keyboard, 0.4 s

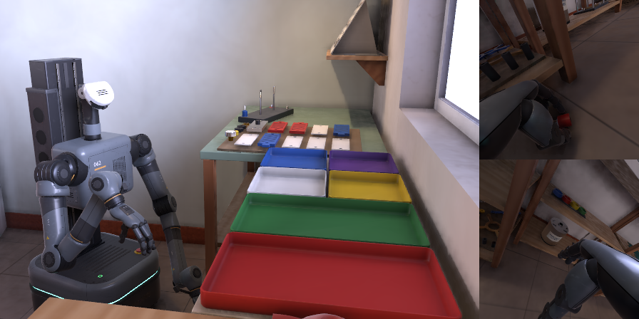R -332 678 1373, 0 100 0, 88 0 -47, 96, tips 17 -13 122, 29 106 123, 6 107 125, -18 107 121. L -157 1181 1610, -18 95 -26, -82 -1 57, 17, tips 17 -24 124, 26 -70 125, 6 -44 75, -13 -40 67. Base. Camera 1198, 0 28 96, 100 0 0

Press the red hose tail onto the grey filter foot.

L> a1 f1 x17 thumb 0 -3 0 index 0 5 0
